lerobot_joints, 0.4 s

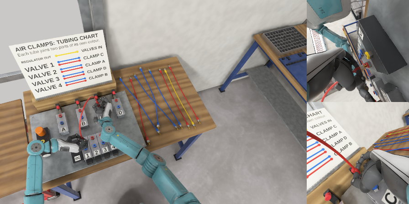R joints 66 -1 -49 49 -32 -48 153, 798 -62 86, 84 45 -29, 48 -88 1, 1, tips 18 34 106, 23 56 107, 6 45 63. L joints 64 17 -29 62 101 -84 -145, 619 55 89, 53 -73 -43, 81 59 0, 1, tips 18 -35 105, 18 -57 107, 6 -45 63. Torso joints 236. Base. Camera 192 -7 1125, 41 -30 -86, -40 -91 12
{"right_j1.pos": 66.1, "right_j2.pos": -1.4, "right_j3.pos": -48.9, "right_j4.pos": 49.4, "right_j5.pos": -31.9, "right_j6.pos": -48.3, "right_j7.pos": 153.1, "right_grip.pos": 2, "right_thumb_x.pos": 18.3, "right_thumb_y.pos": 34.2, "right_thumb_z.pos": 106.2, "right_index_x.pos": 23.0, "right_index_y.pos": 56.1, "right_index_z.pos": 106.8, "right_middle_x.pos": 6.2, "right_middle_y.pos": 45.4, "right_middle_z.pos": 62.7, "left_j1.pos": 63.7, "left_j2.pos": 16.7, "left_j3.pos": -28.8, "left_j4.pos": 61.6, "left_j5.pos": 100.8, "left_j6.pos": -84.0, "left_j7.pos": -145.2, "left_grip.pos": 1, "left_thumb_x.pos": 18.1, "left_thumb_y.pos": -35.1, "left_thumb_z.pos": 105.5, "left_index_x.pos": 18.5, "left_index_y.pos": -57.5, "left_index_z.pos": 107.2, "left_middle_x.pos": 6.3, "left_middle_y.pos": -44.6, "left_middle_z.pos": 62.6, "t1.pos": 236.0, "forward.pos": 0.0, "left.pos": 0.0, "turn_left.pos": 0.0}

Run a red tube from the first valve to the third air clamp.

{"right_j1.pos": 66.1, "right_j2.pos": -1.7, "right_j3.pos": -49.0, "right_j4.pos": 48.2, "right_j5.pos": -32.5, "right_j6.pos": -47.7, "right_j7.pos": 153.9, "right_grip.pos": 0, "right_thumb_x.pos": 20.7, "right_thumb_y.pos": 53.4, "right_thumb_z.pos": 96.1, "right_index_x.pos": 23.2, "right_index_y.pos": 39.6, "right_index_z.pos": 94.2, "right_middle_x.pos": 6.2, "right_middle_y.pos": 45.4, "right_middle_z.pos": 62.8, "left_j1.pos": 63.7, "left_j2.pos": 16.5, "left_j3.pos": -28.8, "left_j4.pos": 60.7, "left_j5.pos": 100.8, "left_j6.pos": -84.2, "left_j7.pos": -146.0, "left_grip.pos": 0, "left_thumb_x.pos": 20.1, "left_thumb_y.pos": -53.2, "left_thumb_z.pos": 95.5, "left_index_x.pos": 22.5, "left_index_y.pos": -39.5, "left_index_z.pos": 95.2, "left_middle_x.pos": 6.3, "left_middle_y.pos": -44.6, "left_middle_z.pos": 62.5, "t1.pos": 235.7, "forward.pos": 0.1, "left.pos": -0.3, "turn_left.pos": 0.0}
